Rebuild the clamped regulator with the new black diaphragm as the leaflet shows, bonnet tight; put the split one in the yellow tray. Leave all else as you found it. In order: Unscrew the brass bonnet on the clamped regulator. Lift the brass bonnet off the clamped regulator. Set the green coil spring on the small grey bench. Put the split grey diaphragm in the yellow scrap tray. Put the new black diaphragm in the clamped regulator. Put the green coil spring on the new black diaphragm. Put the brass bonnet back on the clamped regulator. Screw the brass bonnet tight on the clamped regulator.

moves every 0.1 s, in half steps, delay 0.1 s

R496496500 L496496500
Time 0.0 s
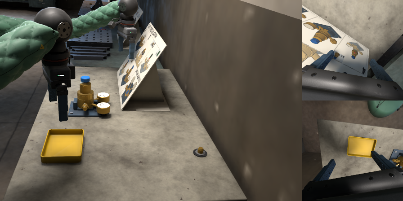C525 R445594428499600501453499589110e365592347 L477602592500600501454499589110e373596644

L493496491e507488493
L489494473500502500495e507478495
L479486448500506498500e510460499
L472478423500510498496e512434501
L466476405500512500500e514420496
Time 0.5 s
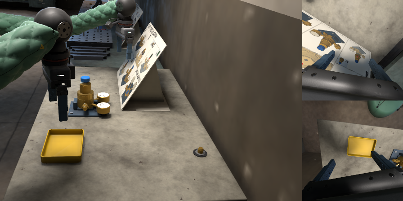C525 R445594428499600501453499589110e365592347 L475600584501600501456499590101e373591646

L463478398498512500496e519410488
L463484394498512500500e520406479
Re506492501 L463486398498512500496e519406473
R498496502 L461488394498512500500e521428461
L462494392498512500496e528470446
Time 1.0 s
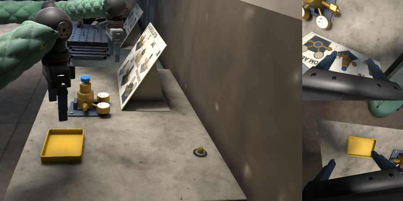C525 R445594428499600501453499589110e365592347 L466597558501600501466499594093e376567645

L462496388498512500500e532494436
Re502494500 L460496388500512500496
L458494392500512500500
L458492392498512500497
L461498400498512500500
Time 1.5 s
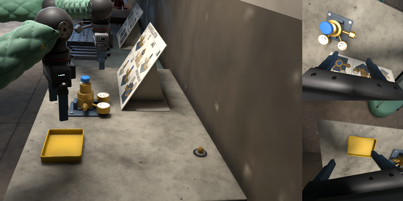C525 R445594428499600501453499588110e366592348 L456596529501600501477499597082e382561632

L466494401500512500500
L472496421500510500500
L479498444500508500500
L486498467
L490498481498502500503
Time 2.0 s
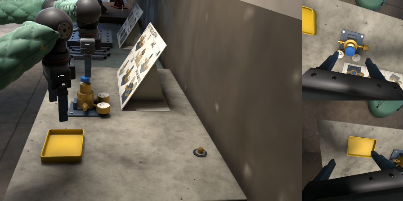C525 R445594428499600501453499589110e366592348 L450596509501600501485499599082e387562618

L493498493
hold
L498496500500500500495
hold
hold
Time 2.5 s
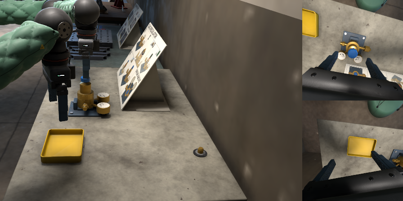C525 R445594428499600501453499589110e366592348 L449596506500600500486500599085e388562616

hold
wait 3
L494496503
L494494503
hold
L496496500
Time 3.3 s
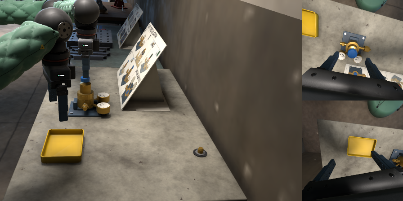C525 R445594428499600501453499589110e366592348 L448596506500600500486500599080e388562616

hold
hold
L496502500500546498500
L496510500500590498500
L496518500500612500500e504514487
L496522500502610500503e504512487
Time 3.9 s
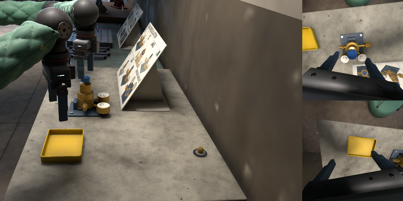C525 R445594428499600501453499589110e366592348 L448598506501600500527500596080e388563616

L496526499502612500500e504516487
L494528499500612500500e503520492
L494532499500614500500e501524494
L496532499500614500497e505522489
L498532498500612500500e503522490
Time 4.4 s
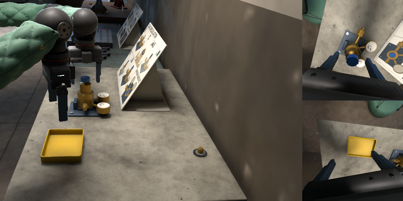C525 R445594428499600501453499589110e366592348 L447606507501600500597499526080e388567617

L498528500500610500496e504518487
L496528500500612500500e503520490
L496526500500612500500e503518490
L496522502500612500500e501512494
L498522502500612500497e503516490
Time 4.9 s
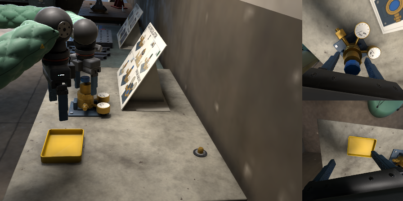C525 R445594428499600501453499588110e366591348 L448614507500600500573500431076e388570617

L500514500500610500500e503506490
L498508500500602500500
L496506500500566500500
L496504500500526500472
hold
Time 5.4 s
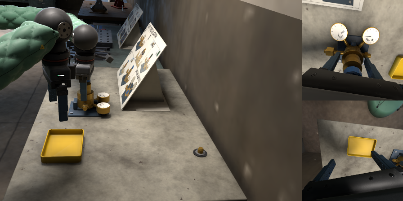C525 R445594428499600501453499589110e366592348 L448618507499600500501500400063e388572617

hold
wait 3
L498498500500454498500
L498498502500408498500
L498498502500386498500e503512490
L498498502500382498500
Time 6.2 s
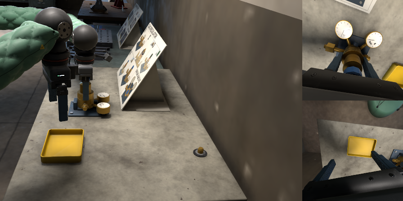C525 R445594428499600501453499589110e366592348 L448618507499600500521500402058e388573617

L498498502500382498500e503510490
L498496502498384498500
L496498502500386498500e503512490
L496498502500384498500
L498498500500384498500e503508490
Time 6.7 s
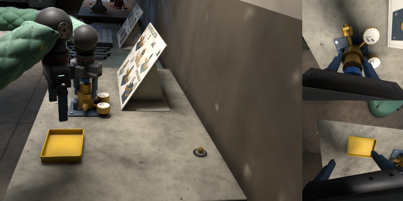C525 R445594428499600501454499589110e366592348 L448618507500600500598500480058e388575617

L498496502500386498500
L498498502500386498500
L498498502500384498500
L498498502502384498500e502510488
L498498502502384498500
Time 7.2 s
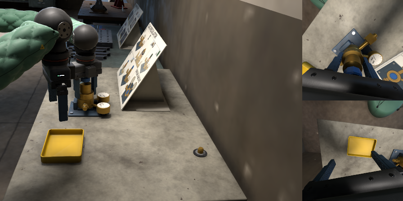C525 R445594428499600501453499589110e366592348 L447618506500600500566500575058e387577617

L498498502502386498500
L498498502502386500500e502512488
L498498502502386500500
L498496502502384500500
L498496502502386500500
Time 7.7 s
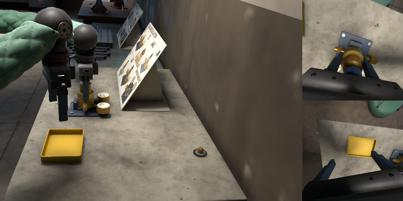C525 R445594428499600501453499589110e366592348 L448618506501600500467500595058e387580616

L498496502500386500500e502516486
L498496502500382500500
L498496502500386500500e502516486
L498496502500400500500
L498496502500418500500
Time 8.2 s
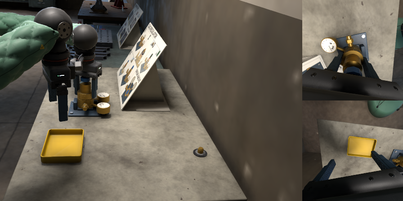C525 R445594428499600501453499589110e366592348 L448618506500600501402500520058e387584615

L498496502500448500500
hold
hold
L498498502500500500500
hold
L498498502500500500515
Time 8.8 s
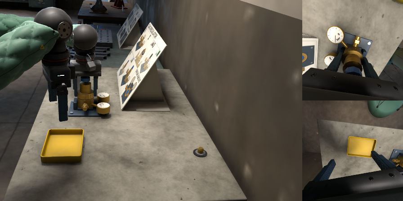C525 R445594428499600501453499589110e366592348 L449618506500600501402500480058e387586615

L496498502500500500511
L496496502500508500500
L496496500500548500500e503488494
L496496499500590500500
L496496499500610500500
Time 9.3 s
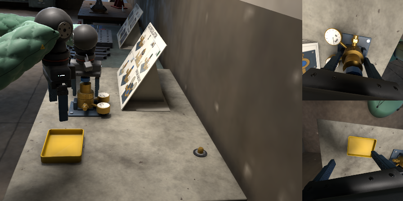C525 R445594428499600501453499589110e366592348 L448618506500600501400500502069e387585615

L496496500500614500500e503486494
L498496502500614500500
L498496502500616500500
L496498500500614500500e503486494
L496496500500616500500
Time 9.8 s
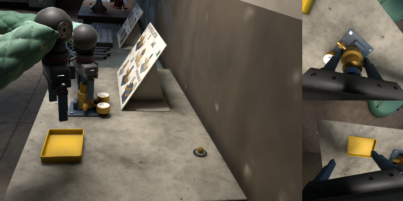C525 R445594428499600501453499589110e366592348 L448618506501600501451500587069e387581616

L498496500500614500500
L498498500500614500500
L498496500500616500500e503490492
L498496502500616500500
L498496502502616500500
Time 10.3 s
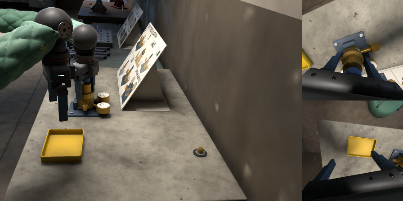C525 R445594428499600501453499589110e366592348 L447618506501600500552500586069e387578617

L498498500502614500500
L498496500500616500500e503490492
L498496500500616500500
L496496500500616500500
L496496499500614500500
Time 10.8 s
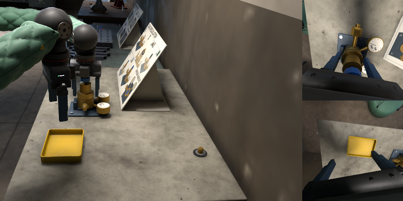C525 R445594428499600501453499589110e366592348 L448618507501600500600499498069e387575617

L496496500500612500500e504494487
L498496502500614500500
L498496502500616500500
L498498502500614500500e504498487
L496498500500614500500
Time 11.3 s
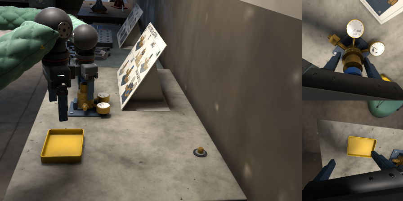C525 R445594428499600501453499589110e366592348 L448618507500600500549500413069e388573617

L496496499500608500476
L498496498500570500500
L498496500500518498500
L496498500500458498500e501500494
L496498502500412500500
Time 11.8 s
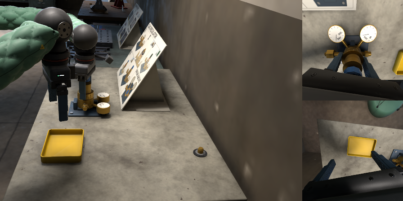C525 R445594428499600501453499589110e366592348 L449618507500600500494500400058e388572617

L496496502500390500500
L496496502500382500500e503510490
L496496502500384500500
L496496502500384498500
L496496502500384498500
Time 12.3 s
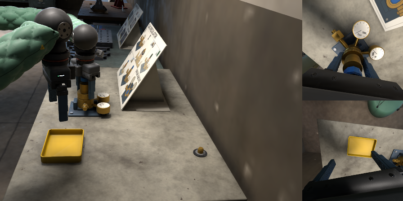C525 R445594428499600501454499589110e366592348 L448618507500600500581500441058e388573617

L496496502500386498500e503508490
L496496502500382498500
L496496502500382498500
L496496502500386498500e503512490
L496498502500384498500
